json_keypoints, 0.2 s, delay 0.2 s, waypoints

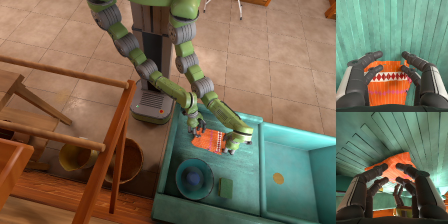R 476 422 39, 31 45 -84, -84 54 -2, 16, tips 19 -16 146, 18 16 147, -18 16 147, -18 -16 147. L 511 603 18, 0 12 -99, 100 -2 0, 41, tips 19 29 147, 18 -29 147, -18 -29 146, -18 29 146. Camera 790 251 938, -40 -4 -91, -21 98 6
{"right": {"points": [438.7, 367.6, 139.4, 490.8, 412.0, 39.3, 460.7, 431.2, 38.5], "thumb": [18.7, -15.9, 146.4], "index": [18.4, 15.8, 146.8], "middle": [-18.4, 16.0, 146.8], "ring": [-18.4, -16.2, 146.8]}, "left": {"points": [510.8, 588.5, 136.9, 541.7, 602.0, 17.7, 480.3, 603.2, 17.7], "thumb": [18.6, 28.6, 147.0], "index": [18.4, -28.7, 146.8], "middle": [-18.4, -29.3, 146.5], "ring": [-18.4, 29.3, 146.3]}}

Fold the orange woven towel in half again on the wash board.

{"right": {"points": [439.0, 366.3, 127.0, 491.0, 411.4, 27.2, 461.5, 429.7, 26.2], "thumb": [18.7, -16.0, 146.4], "index": [18.4, 15.7, 146.1], "middle": [-18.4, 16.2, 146.0], "ring": [-18.4, -16.5, 146.1]}, "left": {"points": [509.5, 589.0, 134.5, 541.1, 602.0, 15.4, 479.4, 603.6, 15.2], "thumb": [18.7, 28.7, 147.0], "index": [18.4, -29.5, 146.7], "middle": [-18.4, -30.6, 147.5], "ring": [-18.4, 29.4, 147.4]}}
